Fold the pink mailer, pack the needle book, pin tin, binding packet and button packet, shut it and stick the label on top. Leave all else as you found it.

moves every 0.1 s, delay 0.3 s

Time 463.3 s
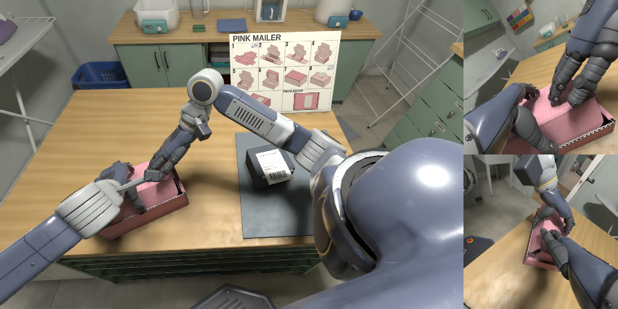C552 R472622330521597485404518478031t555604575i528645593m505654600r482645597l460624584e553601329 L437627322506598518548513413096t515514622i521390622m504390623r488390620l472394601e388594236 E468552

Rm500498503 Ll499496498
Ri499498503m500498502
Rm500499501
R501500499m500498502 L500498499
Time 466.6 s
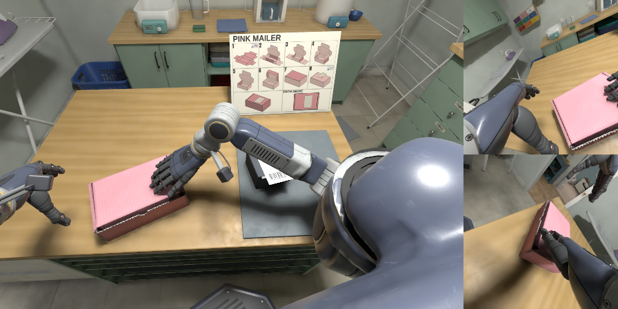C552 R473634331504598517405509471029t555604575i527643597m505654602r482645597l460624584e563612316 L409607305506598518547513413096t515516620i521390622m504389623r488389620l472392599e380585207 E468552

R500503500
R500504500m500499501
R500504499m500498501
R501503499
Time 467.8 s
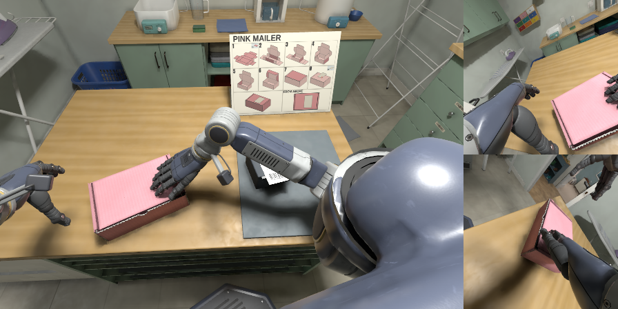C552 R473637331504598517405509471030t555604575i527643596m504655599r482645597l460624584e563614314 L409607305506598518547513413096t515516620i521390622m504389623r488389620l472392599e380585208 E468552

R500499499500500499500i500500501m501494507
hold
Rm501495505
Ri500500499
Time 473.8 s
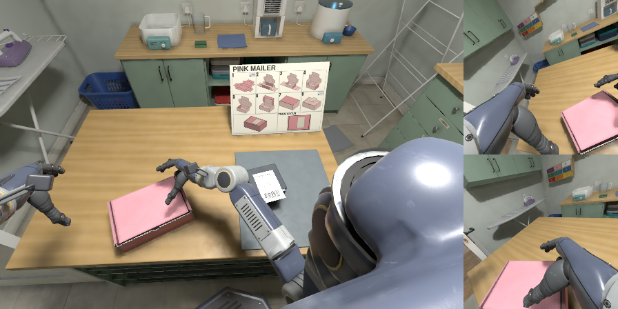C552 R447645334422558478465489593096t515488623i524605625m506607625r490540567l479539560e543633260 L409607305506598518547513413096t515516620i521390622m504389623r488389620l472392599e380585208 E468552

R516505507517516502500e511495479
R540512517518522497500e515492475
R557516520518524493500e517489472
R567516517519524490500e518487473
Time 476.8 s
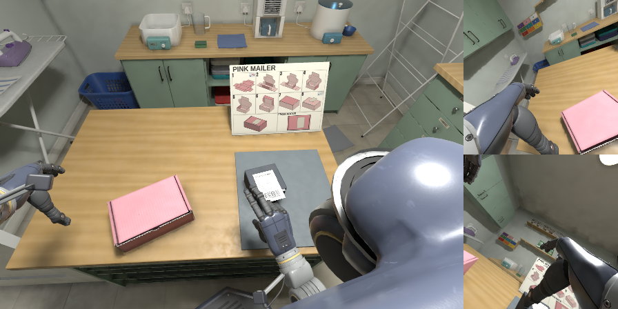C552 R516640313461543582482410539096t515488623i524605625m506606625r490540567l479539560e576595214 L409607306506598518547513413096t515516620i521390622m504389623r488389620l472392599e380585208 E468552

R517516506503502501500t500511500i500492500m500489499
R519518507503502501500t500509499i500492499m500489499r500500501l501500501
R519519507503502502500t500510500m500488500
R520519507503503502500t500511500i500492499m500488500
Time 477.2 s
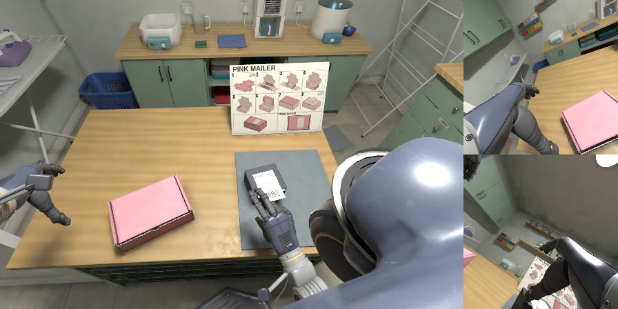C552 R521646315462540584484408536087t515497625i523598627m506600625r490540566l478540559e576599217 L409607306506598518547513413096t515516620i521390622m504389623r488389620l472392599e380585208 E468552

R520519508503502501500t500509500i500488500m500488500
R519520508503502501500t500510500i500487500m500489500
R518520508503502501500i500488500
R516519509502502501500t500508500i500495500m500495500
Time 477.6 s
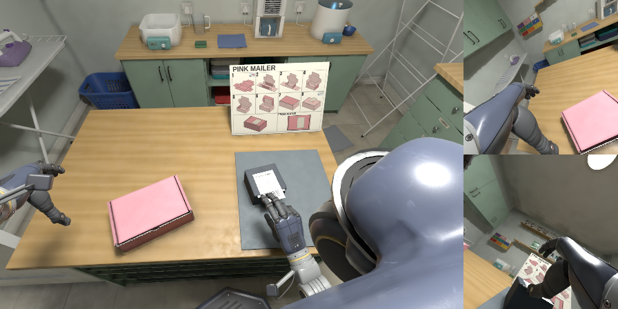C552 R530654318464535586487406532060t515510624i523587625m506584625r490540566l479540560e575605222 L409607306506598518547513413096t515516620i521390622m504389623r488389620l472392599e380585208 E468552

R514518509502502501500t500502500i500495500m500495500
R510514509t500503500i500496500m500495500
R505509508t500503500
R502504504500500500500t500505500r500500499
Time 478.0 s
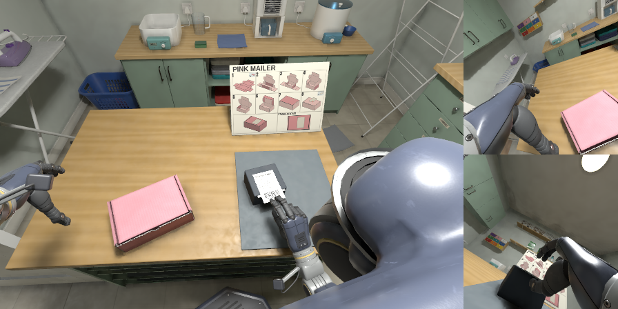C552 R537662323465530589490405528043t515518624i523576625m506576625r490540566l479540560e573613229 L409607306506598518547513413096t515516620i521390622m504389623r488389620l472392599e380585208 E468552

Rt501514498i500494499m500494499r500500497l500500498
Rt500502500i500498500m500498500r500500499l500499500
Rt499498500i500501500m500501500r500500501
Rt499495501i500502501
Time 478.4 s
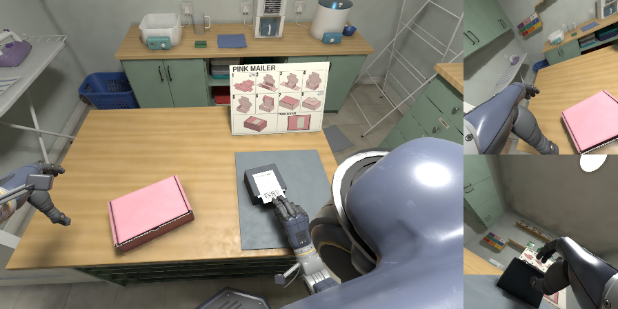C552 R538665325465530589490405528033t516523624i523571625m506571625r490540565l479540559e572615232 L409607306506598518547513413096t515516620i521390622m504389623r488389620l472392599e380585208 E468552

R500500501
R500500502t500501500m500500501
R500499503t500501500m500499500
R499499504i500499500m500498500
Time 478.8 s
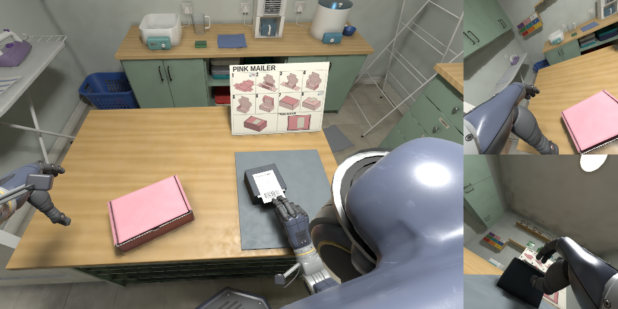C552 R538665325466530589490405528034t515522625i523571626m506572625r490540566l479539560e572615232 L409607306506598518547513413096t515516620i521390622m504389623r488389620l472392599e380585208 E468552

R499500505
R499500505t500501500i500498500
R499500505m500499500
R500499505t500501500
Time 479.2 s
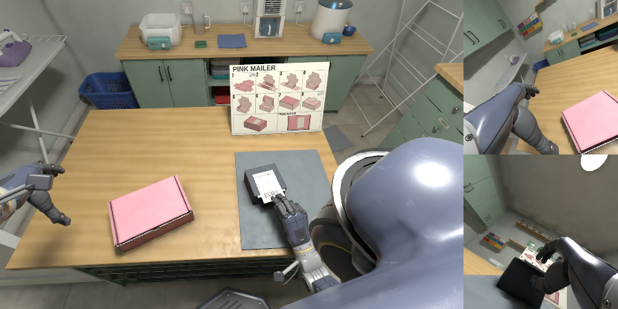C552 R537665327466530589490405528032t515523625i523571626m506570625r490540566l479539560e572616233 L409607306506598518547513413096t515516620i521390622m504389623r488389620l472392599e380585208 E468552

R500500504t500502500i500498500
R499500504i500499500m500499500
R499500504
R500500503m500499500
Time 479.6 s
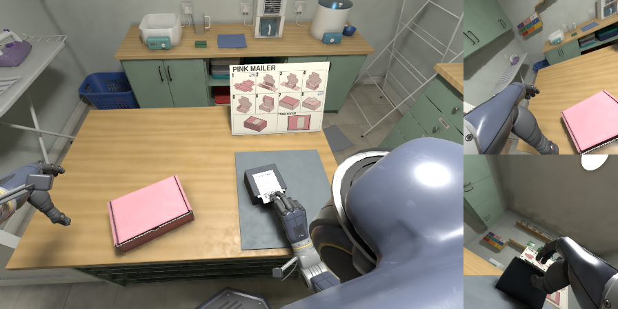C552 R537665330465530589490405528030t515524625i523569626m506570625r490540566l479539560e572617234 L409607306506598518547513413096t515516620i521390622m504389623r488389620l472392599e380585208 E468552

R500500502m500499500
hold
R501499500
hold
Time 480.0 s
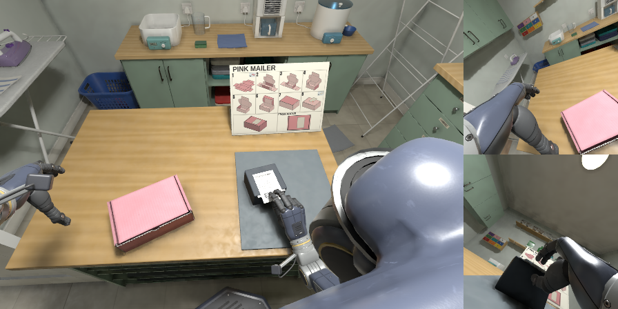C552 R536665331465530589490405528028t515525625i523568626m506568625r490540566l479539560e571617235 L409607306506598518547513413096t515516620i521390622m504389623r488389620l472392599e380585208 E468552

hold
Rt500505500i500494500m500495500
hold
Rt500505500i500493500m500495500
Rt500505500i500493500m500495500
Rt499505500i500493500m500495500
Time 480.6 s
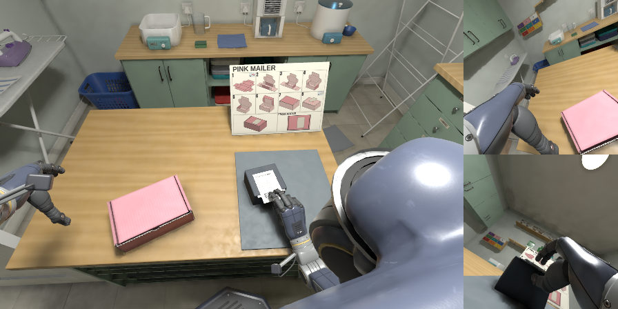C552 R536665332466530589490405528020t515529625i523564626m506564625r490540566l479539560e571617235 L409607306506598518547513413096t515516620i521390622m504389623r488389620l472392599e380585208 E468552

Rt499505500i500493499m500495500
Rt500505500i500493499m500495500
Rt500505500i500497500m500495500
Rt500505500i500499500m500495500
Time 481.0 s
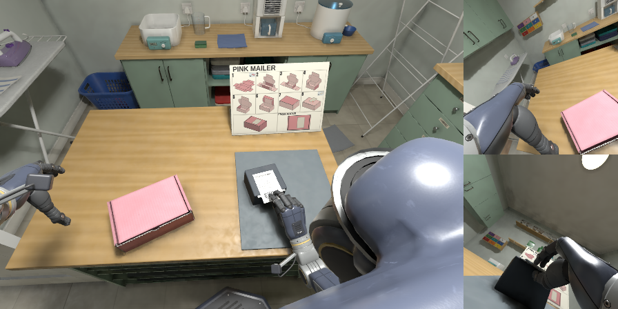C552 R536665332466530589490405528007t515535625i524556626m506558625r490540566l479539560e571617235 L409607306506598518547513413096t515516620i521390622m504389623r488389620l472392599e380585208 E468552

Rt500505500m500495500
Rt500502499i500496499m500499499
Rt501506497i499493498m500497497r500500498l500501499
Rt501511495i498491497m499494496r500500497l501500497
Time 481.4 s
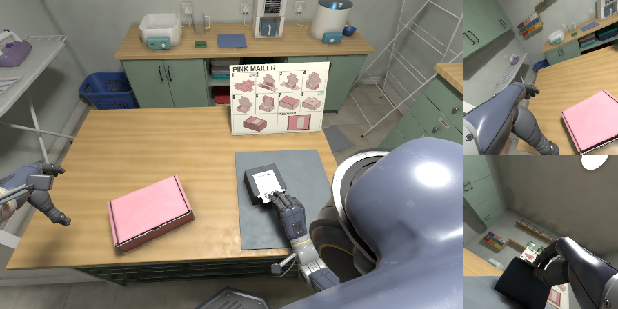C552 R536665332466530589490405528000t515540625i524555626m506555626r490540566l479539560e571617235 L409607306506598518547513413096t515516620i521390622m504389623r488389620l472392599e380585208 E468552

Rt501513495i498491497
Rr500500497l501500497
Rr500500497l501500497
R501500498
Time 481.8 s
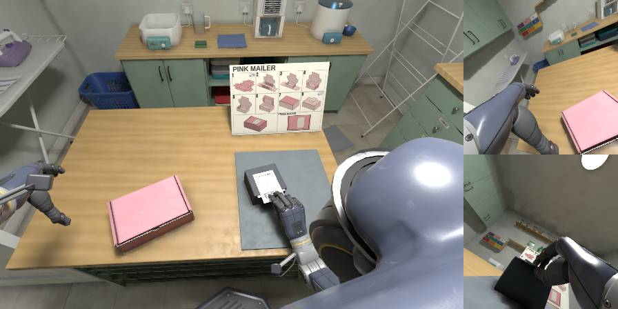C552 R536665332465530589490405528000t515541624i524553626m506554625r490540563l479539557e571617235 L409607306506598518547513413096t515516620i521390622m504389623r488389620l472392599e380585208 E468552

R501499497i497491496r500500497l500500498
R502498496l500500498
R502496494m500495498r500501497l500500498
R503496493i498492497l500501498
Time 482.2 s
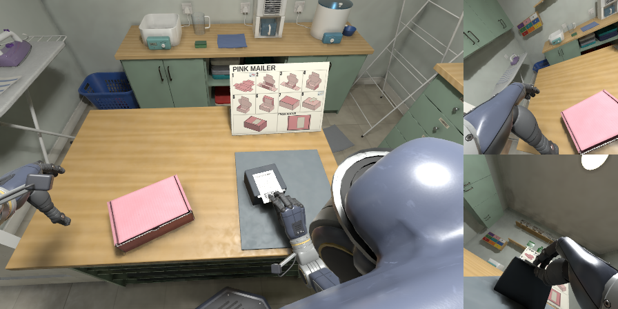C552 R536664331466530589490405528000t515541624i524553626m506553625r490540560l479539554e572617234 L409607305506598518547513413096t515516620i521390622m504389623r488389620l472392599e380585208 E468552

R503496492
R500500500r499501498
hold
Rr500501499l500501499
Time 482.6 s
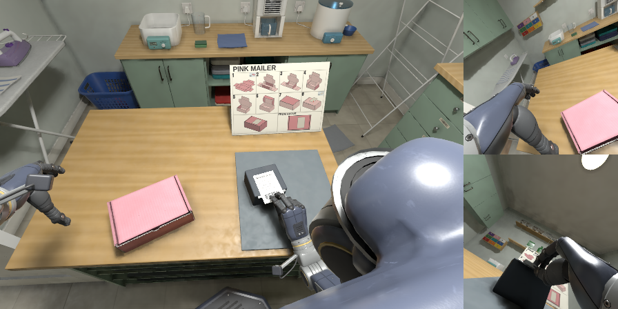C552 R537663329466530589490405528000t515541624i524552625m506553625r490541558l479540552e572615232 L409607305506598518547513413096t515516620i521390622m504389623r488389620l472392599e380585208 E468552

hold
R500500501r500502499
hold
hold
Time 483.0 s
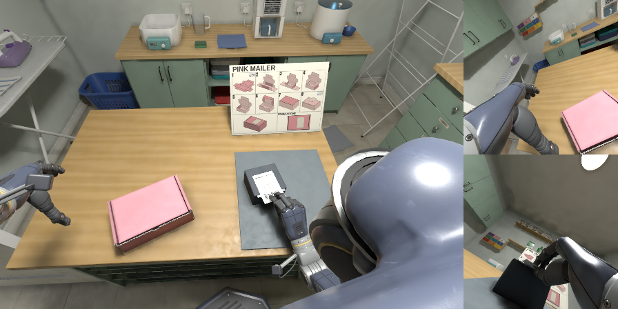C552 R536664331466530589490405528000t515541624i524552625m506553625r490542556l478541551e572616234 L409607306506598518547513413096t515516620i521390622m504389623r488389620l472392599e380585208 E468552

hold
hold
hold
hold
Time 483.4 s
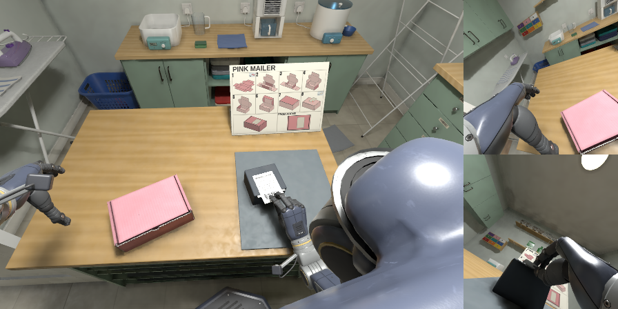C552 R536663331465530589490405528000t515541624i524552625m506553625r490543556l478541551e572616234 L409607306506598518547513413096t515516620i521390622m504389623r488389620l472392599e380585208 E468552

hold
R500499501
R500498501
R500497501
R500496501
R500496500
R501496499
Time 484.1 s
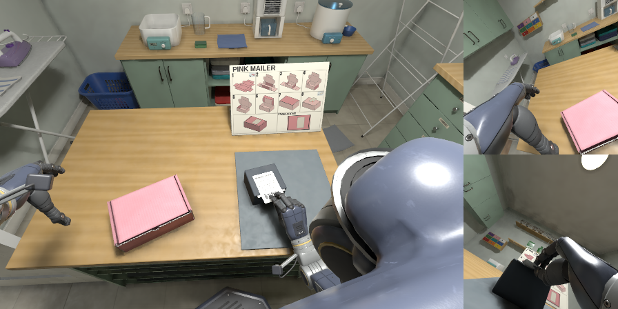C552 R536663331465530589490405528000t515541624i524552625m506552625r490543556l478541551e572616233 L409607306506598518547513413096t515516620i521390622m504389623r488389620l472392599e380585208 E468552

R501496499
R501495499
R502495499
R502496499
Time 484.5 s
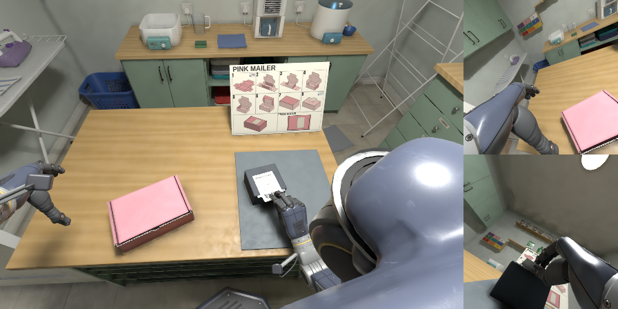C552 R536661331465530589490405528000t515541624i524552625m506552625r490543556l478541551e573615232 L409607305506598518547513413096t515516620i521390622m504389623r488389620l472392599e380585208 E468552

R501497500
R500497500
hold
hold
